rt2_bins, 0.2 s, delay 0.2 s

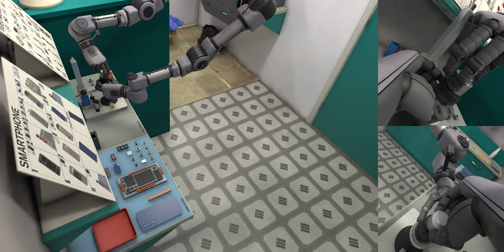R 645 -152 1052, -5 1 -100, -13 99 1, 29, tips 15 23 124, 22 67 126, 5 68 125, -12 43 56, -28 40 51. L 648 -146 1008, -13 -97 -23, -99 14 -2, 37, tips 15 -21 124, 23 -73 125, 5 -73 125, -12 -43 56, -28 -40 51. Base. Camera 977 945 1857, -43 -53 -73, -81 59 5

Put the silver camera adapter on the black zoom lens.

0 128 127 128 126 123 128 167 128 127 128 128 129 128 128 129 128 128 128 128 128 128 128 128 128 128 128 128 128 195 128 128 128 128 128 128 128 128 128 128 128 128 128 128 128 128 128 128
